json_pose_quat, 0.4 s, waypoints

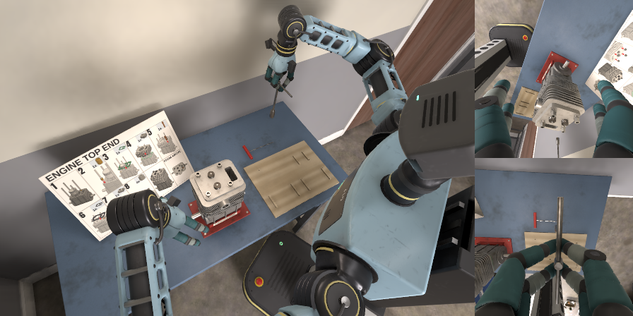R 458 -293 337, 0 -1 -100, -39 -92 0, 0, tips 19 2 127, 19 8 132, -19 7 132, -19 1 127. L 418 257 302, 0 -31 -95, 100 1 0, 112, tips 19 66 131, 19 -66 131, -19 -66 131, -19 66 131. Base. Camera 212 360 923, 27 -47 -84, -82 -57 6
{"right": {"position": [0.458, -0.293, 0.337], "rotation": [0.003, 0.980, -0.201, 0.001], "gripper": 0.000, "thumb": [0.019, 0.002, 0.127], "index": [0.019, 0.008, 0.132], "middle": [-0.019, 0.007, 0.132], "ring": [-0.019, 0.001, 0.127]}, "left": {"position": [0.418, 0.257, 0.302], "rotation": [0.109, 0.695, 0.702, -0.110], "gripper": 0.112, "thumb": [0.019, 0.066, 0.131], "index": [0.019, -0.066, 0.131], "middle": [-0.019, -0.066, 0.131], "ring": [-0.019, 0.066, 0.131]}, "base": [0.000, 0.000, 0.000]}

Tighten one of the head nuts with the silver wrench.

{"right": {"position": [0.468, -0.214, 0.378], "rotation": [0.001, 0.981, -0.192, 0.001], "thumb": [0.019, 0.033, 0.099], "index": [0.019, -0.042, 0.072], "middle": [-0.019, -0.042, 0.072], "ring": [-0.019, 0.041, 0.077]}, "left": {"rotation": [0.107, 0.699, 0.698, -0.111], "index": [0.019, -0.065, 0.131]}, "base": [0.000, -0.001, 0.001]}
